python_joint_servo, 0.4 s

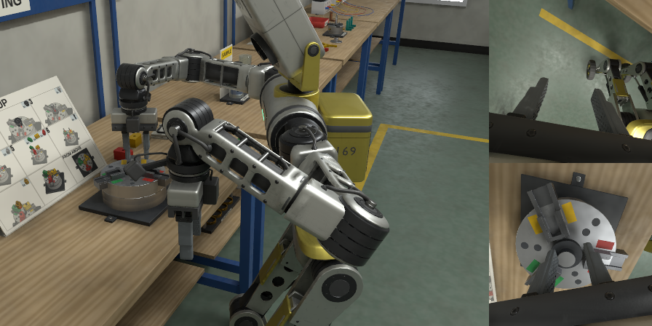R joints 90 37 -81 103 -87 98 -24, 430 -128 128, 0 1 -100, -100 -2 0, 37. L joints 85 99 -54 122 108 -115 19, 260 420 221, 0 0 -100, -13 -99 0, 62. Torso joints 395. Base. Camera 210 1190 725, -4 -90 -43, -100 4 2
right.servo_j([1.579, 0.640, -1.422, 1.804, -1.522, 1.714, -0.418])
right.gripper.move(0.037)
left.servo_j([1.477, 1.730, -0.949, 2.122, 1.881, -2.006, 0.331])
left.gripper.move(0.062)
torso.move(0.395)
base.move(0.000, 0.000, 0.000)

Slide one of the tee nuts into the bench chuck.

right.servo_j([1.573, 0.924, -1.392, 2.035, -1.485, 1.727, 0.024])
